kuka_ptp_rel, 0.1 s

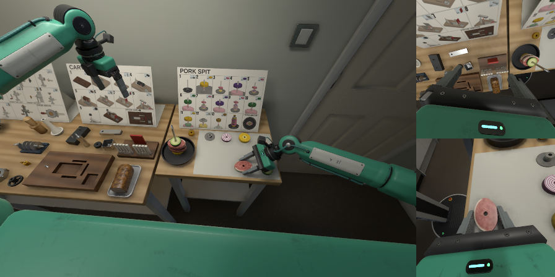R joints 52 54 -80 110 -78 49 -62, 464 -126 16, -12 70 -71, 99 16 0, 54. L joints 91 60 -77 94 91 -104 15, 600 402 283, 0 0 -100, -33 -94 0, 110. Torso joints 698. Base. Head 5 52. Camera 130 6 623, 62 5 -79, 8 -100 0

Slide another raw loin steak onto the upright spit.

R: GRIP(48.2)
